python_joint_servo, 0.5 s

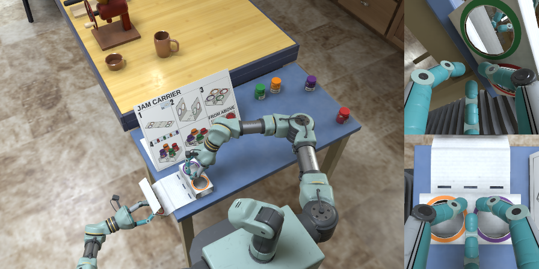R joints 85 33 -86 103 -101 72 -106, 487 -9 885, -1 55 -84, 88 -39 -27, 14, tips 0 -15 147, 13 7 147, -13 7 146. L joints 45 49 -72 70 -35 83 -141, 481 179 799, 3 -100 1, 0 1 100, 21, tips 0 18 147, 16 -9 146, -16 -10 147. Torso joints 279. Base. Camera -232 274 2143, 55 -25 -79, -45 -89 -3
right.servo_j([1.484, 0.574, -1.510, 1.792, -1.754, 1.249, -1.842])
right.gripper.move(0.014)
right.move_thumb(0.000, -0.015, 0.147)
right.move_index(0.013, 0.007, 0.147)
right.move_middle(-0.013, 0.007, 0.146)
left.servo_j([0.791, 0.857, -1.254, 1.214, -0.609, 1.452, -2.468])
left.gripper.move(0.021)
left.move_thumb(0.000, 0.018, 0.147)
left.move_index(0.016, -0.009, 0.146)
left.move_middle(-0.016, -0.010, 0.147)
torso.move(0.279)
base.move(0.000, 0.000, 0.000)

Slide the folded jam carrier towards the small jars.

right.servo_j([1.467, 0.574, -1.519, 1.786, -1.760, 1.242, -1.844])
right.gripper.move(0.042)
right.move_index(0.014, 0.007, 0.147)
right.move_middle(-0.048, 0.029, 0.153)
left.servo_j([0.713, 0.730, -1.191, 1.083, -0.554, 1.629, -2.626])
left.move_thumb(0.000, 0.019, 0.146)
